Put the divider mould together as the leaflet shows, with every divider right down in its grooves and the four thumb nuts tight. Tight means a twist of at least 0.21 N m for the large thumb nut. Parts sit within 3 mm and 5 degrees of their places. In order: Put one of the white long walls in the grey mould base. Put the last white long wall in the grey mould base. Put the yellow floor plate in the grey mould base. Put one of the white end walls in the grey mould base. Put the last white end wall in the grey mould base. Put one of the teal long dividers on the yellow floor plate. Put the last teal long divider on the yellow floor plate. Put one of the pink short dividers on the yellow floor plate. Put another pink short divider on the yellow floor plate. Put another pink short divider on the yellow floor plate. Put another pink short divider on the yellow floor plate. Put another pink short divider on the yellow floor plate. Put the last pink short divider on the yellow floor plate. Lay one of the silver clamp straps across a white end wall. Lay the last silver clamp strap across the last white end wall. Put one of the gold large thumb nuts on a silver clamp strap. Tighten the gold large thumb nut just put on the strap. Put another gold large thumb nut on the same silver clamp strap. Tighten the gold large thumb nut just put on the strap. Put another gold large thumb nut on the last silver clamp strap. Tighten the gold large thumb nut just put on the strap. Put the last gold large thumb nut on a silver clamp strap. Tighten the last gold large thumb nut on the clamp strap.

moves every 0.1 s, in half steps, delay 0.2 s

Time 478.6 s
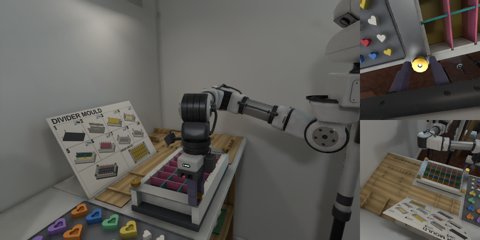C514 R509578361500600500527500596038e539527445

R500500500500392500500e493530498
R500500500500392502500
R500500498500392500500
R500500500500392500500e500492500
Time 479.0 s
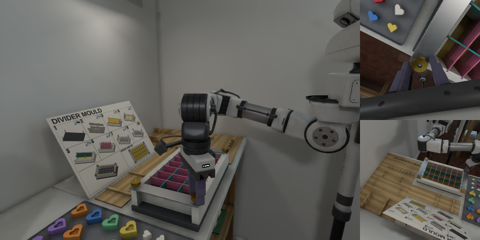C514 R509578360499600500452500588038e538533445

R500500500500392500500
R500500500500392500500
R500502500500392500500
R498500500500392500500e504488501
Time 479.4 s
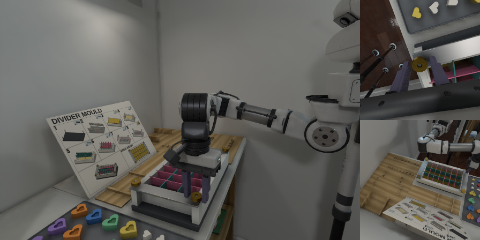C514 R509578360500600500402500520038e537534445

R500500500500392500500
R500498500500392500500
R500500500500392500500
R498500500500392500500e502486501
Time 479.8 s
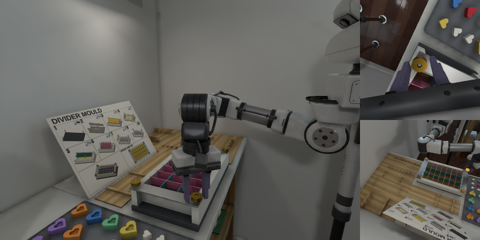C514 R509578360500600499411500455038e538534445

R500500500500392500500
R500498500500392502500
R500502498500390500500
R498500500500392500500e504486499
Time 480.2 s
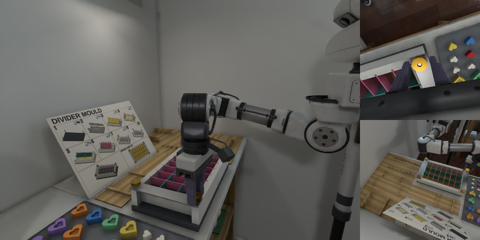C514 R509578360500600499468500405038e537534445

R500500500500392500500
R500498502500394502500e500498500
R500500500500396500500
R500500500500414500500
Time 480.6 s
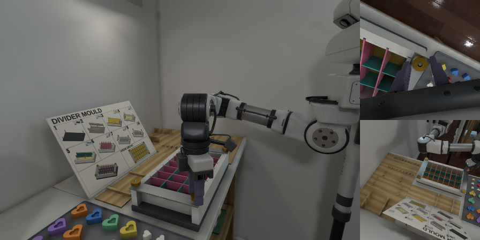C514 R509578360500600500551500414038e538534445

R500502500502438500500
R500500500502466500500
R500500500500488500500
hold
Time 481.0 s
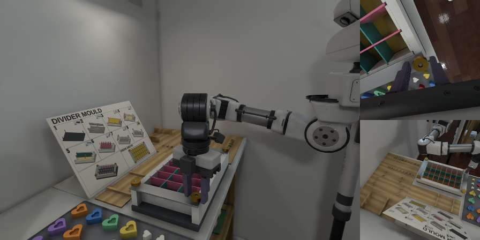C514 R509578361500600500584500445038e537536445

R500500500500502500494
hold
R500500500500500500500
hold
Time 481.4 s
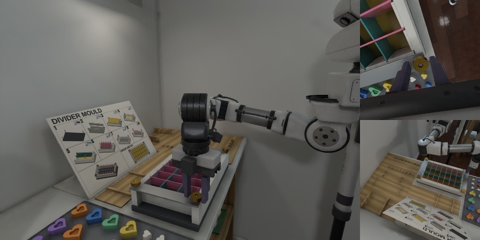C514 R509578361500600500585500447038e537536445

R500500500500500500494
hold
R498500500500500500494
hold
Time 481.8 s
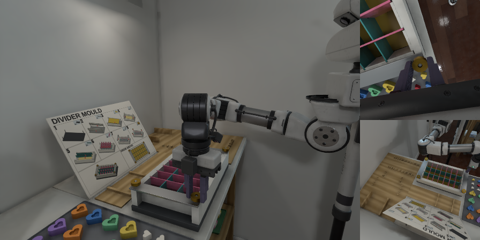C514 R509578361501600500585500447028e537536445

R498500500500504500500
R498500500500522500500
R498500499500544502500
R498500499500572502504
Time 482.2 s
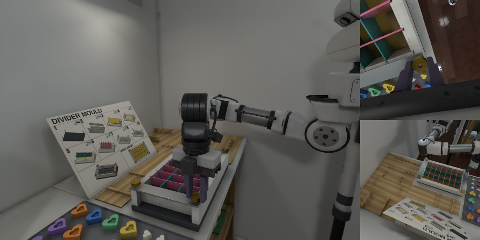C514 R509578360501600500584499445028e537535445

R498500500500594500500
R498500500500606500500
R500500500500608502500
R500500500500608502500
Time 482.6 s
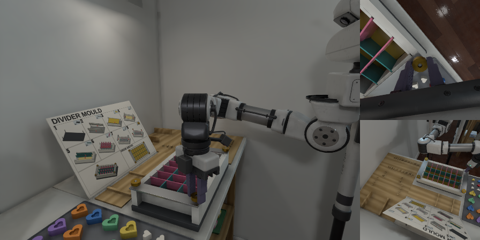C514 R509578360501600500544500410027e538532445

R500500500500608500500
R500500498500608500500
R500500498500610500500
R500500498498610500500
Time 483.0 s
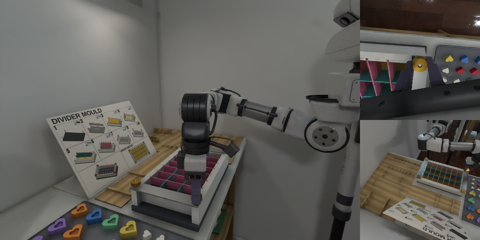C514 R509578360500600500460500408027e539526445

R500500498500608500500
R500500498500608500500
R500500498498608500500
R500500498498608500500e506486499
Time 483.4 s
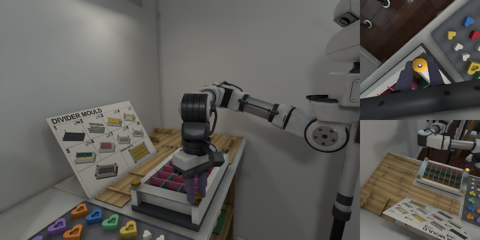C514 R509578360500600500411500454027e541520445

R500500500500608500500e502500500
R500500500500608500500
R500500500500608500500e498506500
R500500500500608500500e498506500
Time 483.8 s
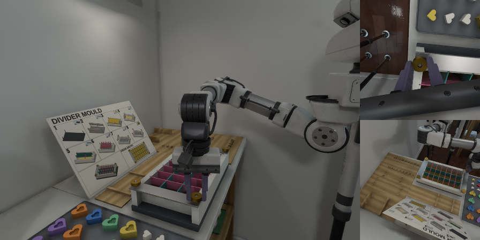C514 R509578360500600500404500529027e542517445

R500500500500608500500
R500500500500608500500e500498500
R498500500500608500500e499504502
R498498500500608500500e500498500
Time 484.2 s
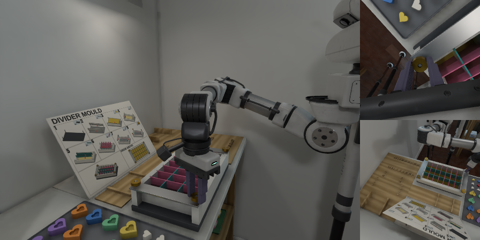C514 R509578360499600500451500587027e542517445

R498498500500610500500e500504500
R498498500500610500500
R498500500500608500500e500502500
R498500500500608500500e498504500
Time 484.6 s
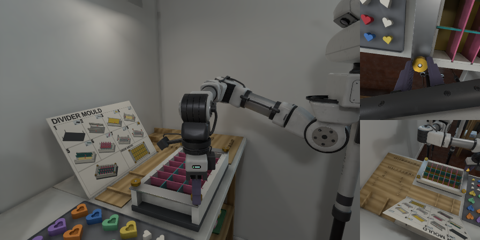C514 R509578361500600500526500597027e542517445

R498500500500608500500
R498500500500608500500e507474496
R498498500500604500500
R498498500500586500500
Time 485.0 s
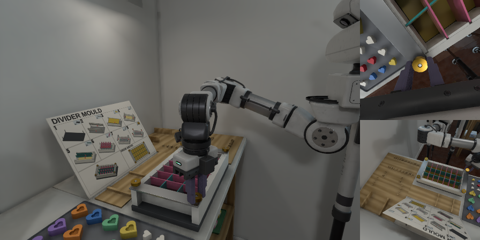C514 R509578361500600500586500551027e543515444

R498498500500562500514e504492499
R498498500500534500511
hold
R498498500500502500500
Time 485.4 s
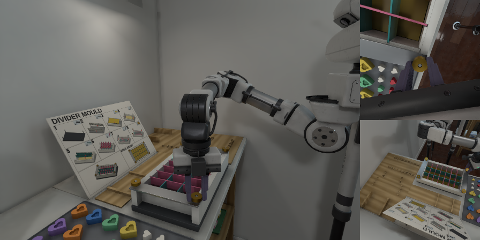C514 R509578361500600500600500499027e544513444

hold
hold
hold
hold
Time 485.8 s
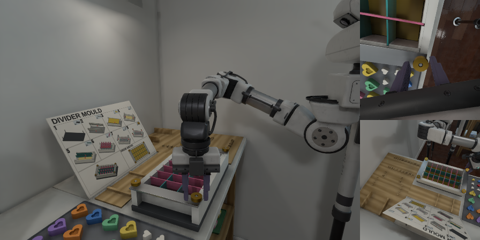C514 R509578361500600500600500497038e544513444

R502500500500478500500
R502502500500454500500e493522506
R500502502500428500500
R499502502500408500500
R500500500500396500500
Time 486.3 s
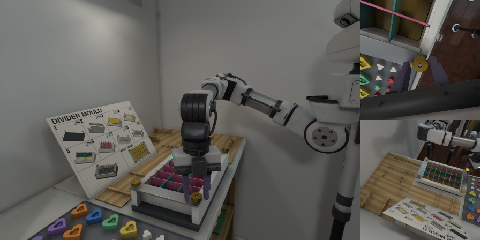C514 R509578361500600500597500525038e543516444

R500500498500392502500
R500500498500392502500
R500500500500392500500e488536501
R500500500500392500500
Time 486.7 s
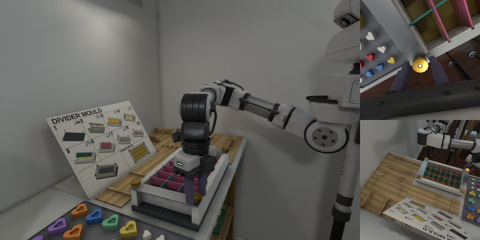C514 R509578361499600500553500585038e541522445

R500502500500392500500
R500502500500392502500
R500500500500392500500
R500500500500392500500e493528496
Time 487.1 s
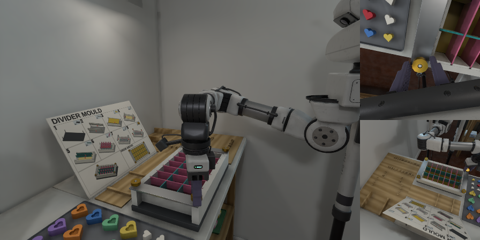C514 R508578360499600500470500595038e539529445

R500500500502392500500
R500500498500392502500
R500500500500392500500e498502500
R500500500500392500500e502490501
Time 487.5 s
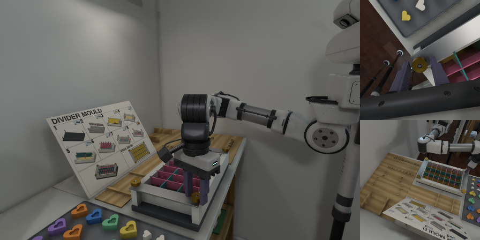C514 R508578360499600499412499547038e538534445

R500500500500392500500
R500502500500392500500
R500500500500392500500e500500500
R500500500500392500500e502486501
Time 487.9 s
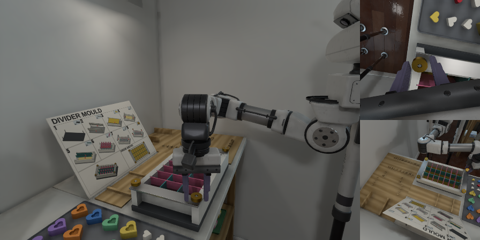C514 R509578360500600499402500482038e537534445

R500498500500392500500
R500498500500392500500
R500500500500392500500e500502500
R500500500500392500500e504486501
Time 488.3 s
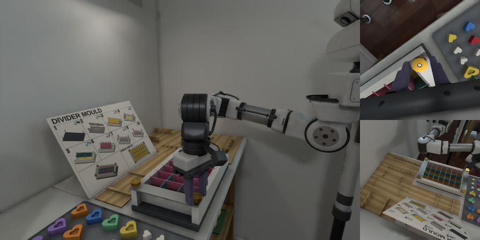C514 R509578360500600499442499418038e537534445

R500500500500392502500
R500500500500390500500
R500500500500390500500e500500498
R500500500500394500500e502484500
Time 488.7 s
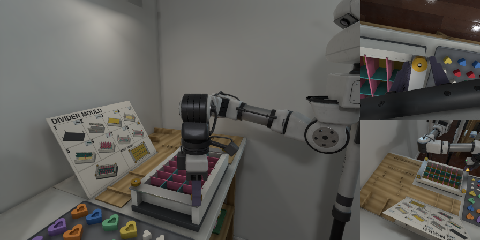C514 R509578360500600499516499401038e538534445

R500498500500398502500
R500498498500416500500
R500502498500438500500
R498500500500466500500
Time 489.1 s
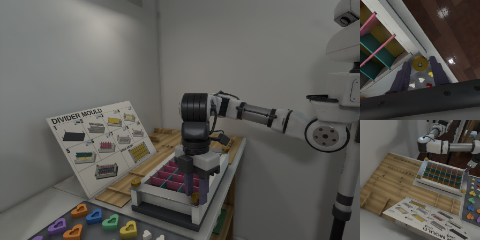C514 R509578360500600500576500435038e537533445

R500500500
hold
R500500500500500500494
hold
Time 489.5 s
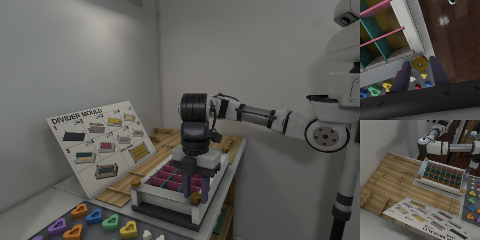C514 R509578360500600500585500447038e537534445

hold
hold
hold
R500500500502500500494
hold
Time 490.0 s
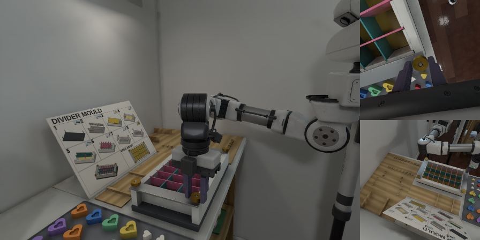C514 R509578360500600500585499447032e537534445

R498500500500500502494
hold
hold
R498500500500504500500
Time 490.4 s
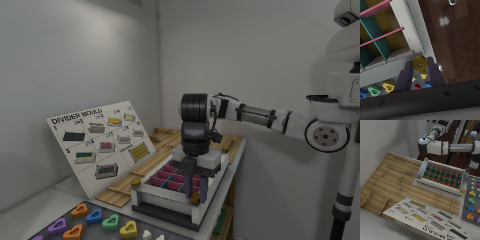C514 R509578360500600500585500447029e537534445

R500500500500522500500
R500500500500544500500
R500500500500572500500
R500500502500592500500
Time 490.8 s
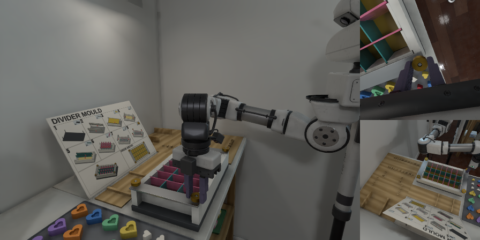C514 R509578360500600500576500435029e537533445

R500500502500604500500
R500500502500608500500
R502500500500608500500
R502500500500608500500
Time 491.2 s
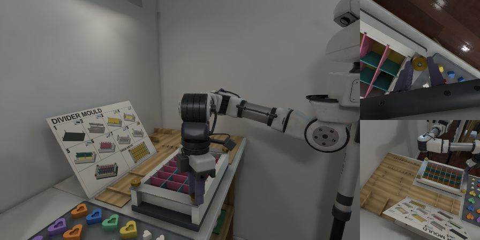C514 R509578360500600500516500401029e539529445

R502500500500608500500
R502500500500608500500
R502502500498608500500
R502502500498608500500
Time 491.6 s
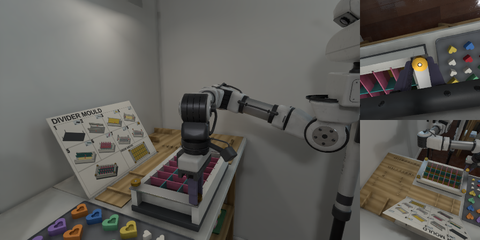C514 R509578360500600500443500418029e540523445

R500502500500608498500
R500502500500608498500e503494497
R500500500500608500500e502500500
R500500500500608500500
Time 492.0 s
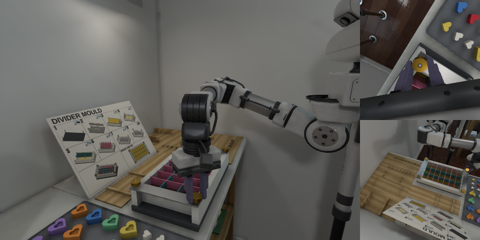C514 R509578360500600499402500481027e542518445

R500500500500608500494e500498500
R500500500500610500500e498502500
R500500500500610500500e500498500
R500500500500608500500e498504500
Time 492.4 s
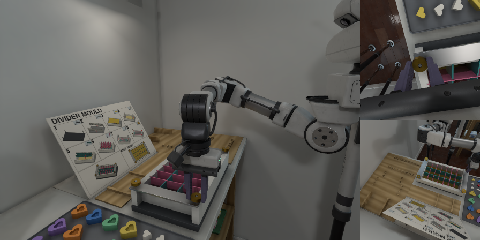C514 R509578360499600500416500555027e542518445

R500500500500608500500
R500500500500608500500e500502500
R500500500500608500500e498506500
R500500500500608500500
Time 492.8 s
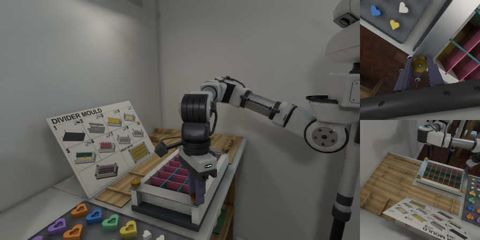C514 R509578360499600500488500599027e542517444

R500500498500608500500e498504500
R500500498500608500500e498506500
R500500498500608500500e500500500
R500502500498608500500e499504502
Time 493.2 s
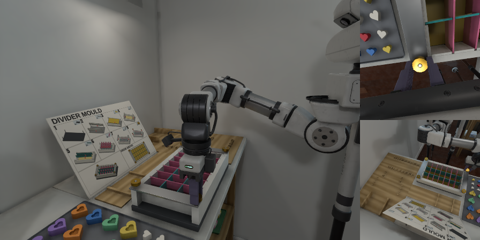C514 R509578361500600501552500585027e542518444

R500502500498608500500
R500500500500604500500e506484499
R500500500500586500500
R500500500500562500514
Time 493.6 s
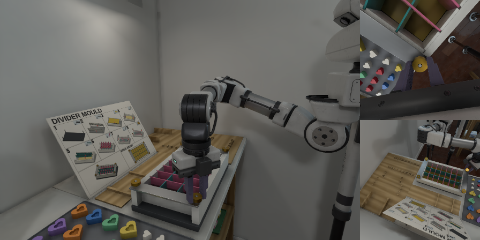C514 R509578361500600501597500526027e542516444

R500500500500534500511
hold
hold
hold
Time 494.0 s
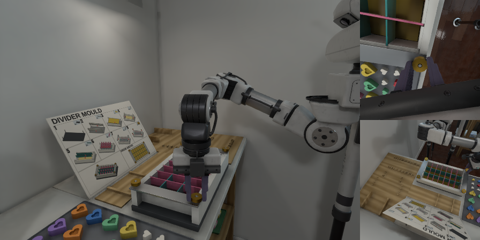C514 R509578361500600500600500497031e543513444

hold
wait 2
R500500500500480500500
R500500500500456500500
R500500500500426500500
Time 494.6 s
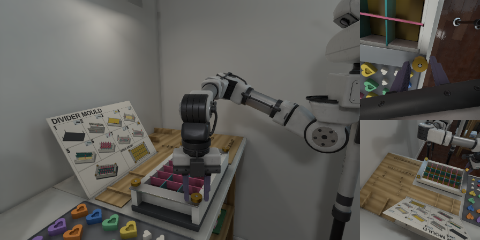C514 R509578361500600501600500501038e543514444

R500500498500406500500
R500502500500396500500e489538505
R500502500500394500500
R500500500500392500500
